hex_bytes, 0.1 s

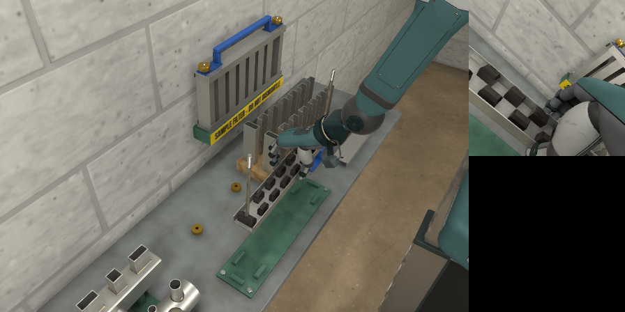R 126 630 649, -4 100 3, -81 -5 58, 43, tips 15 19 124, 21 76 125, 4 77 125. Base. Camera 844, 0 67 74, 100 0 0

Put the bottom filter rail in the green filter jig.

800800800800800800B638008008008008008008008008008018007FD
